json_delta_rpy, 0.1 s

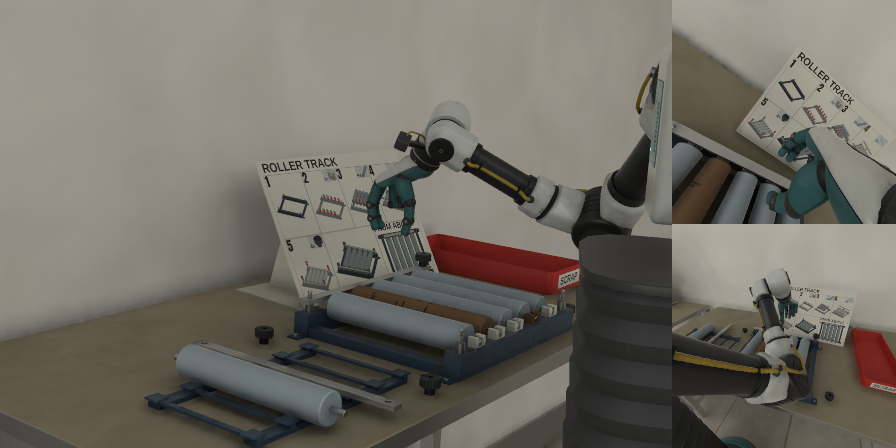R 480 -448 174, 0 0 -100, 86 -52 0, 50, tips 15 15 125, 24 79 126, 6 79 125, -10 40 66, -21 39 60. Base. Camera 189 1366 532, 21 -96 -19, -97 -22 5

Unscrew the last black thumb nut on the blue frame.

{"arm": {"position": {"x": -1.6, "y": -4.7, "z": -1.6}, "rotation": {"roll": 0.0, "pitch": 0.0, "yaw": -3.0}}}
